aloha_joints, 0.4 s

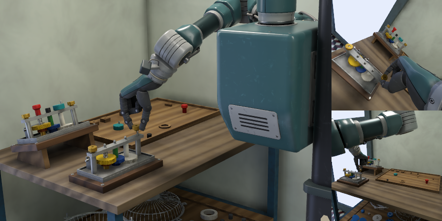R joints 107 37 -110 131 -125 72 -88, 446 -14 107, 0 0 -100, 98 19 0, 8, tips 15 30 124, 16 61 125, 7 44 65, -10 42 57, -22 41 52. Torso joints 633. Camera -471 956 518, 62 -74 -27, -77 -64 -3
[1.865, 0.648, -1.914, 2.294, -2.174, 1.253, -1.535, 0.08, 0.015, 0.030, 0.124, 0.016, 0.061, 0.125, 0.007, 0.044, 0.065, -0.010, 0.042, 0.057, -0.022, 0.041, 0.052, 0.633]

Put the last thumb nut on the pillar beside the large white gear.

[1.864, 0.649, -1.915, 2.300, -2.177, 1.256, -1.531, 0.00, 0.017, 0.037, 0.122, 0.017, 0.054, 0.123, 0.007, 0.044, 0.065, -0.011, 0.042, 0.057, -0.021, 0.041, 0.052, 0.633]
